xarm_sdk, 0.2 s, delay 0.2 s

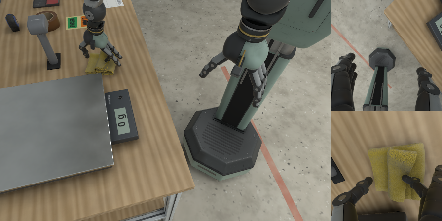R 396 -640 928, 3 -22 -98, -45 87 -21, 63, tips 0 -40 145, 23 99 132, 0 40 146, -23 102 129. L 482 -61 1167, 0 0 -100, 0 -100 0, 126, tips 0 76 145, 23 -74 147, 0 -74 147, -23 -74 147. Camera 895 -34 1566, -52 -26 -81, -49 87 4
right.set_servo_cartesian([395.7, -640.3, 927.6, -168.0, -4.4, -153.6])
right.set_gripper_position(422)
right.move_thumb(0.0, -39.9, 144.8)
right.move_index(23.0, 99.0, 132.5)
right.move_middle(0.0, 40.5, 146.0)
right.move_ring(-23.0, 101.7, 129.4)
left.set_servo_cartesian([482.1, -61.2, 1166.6, -179.9, 0.1, 0.0])
left.set_gripper_position(850)
left.move_thumb(0.0, 75.8, 144.9)
left.move_index(23.0, -74.1, 146.5)
left.move_middle(0.0, -74.1, 146.5)
left.move_ring(-23.0, -74.1, 146.5)

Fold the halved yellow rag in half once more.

right.set_servo_cartesian([395.6, -639.9, 942.0, -168.1, -4.4, -153.3])
right.set_gripper_position(442)
right.move_thumb(0.0, -40.3, 144.5)
right.move_index(23.0, 102.5, 128.9)
right.move_middle(0.0, 42.7, 146.6)
right.move_ring(-23.0, 102.5, 129.4)
left.set_servo_cartesian([482.0, -61.0, 1166.7, -179.9, 0.1, 0.0])
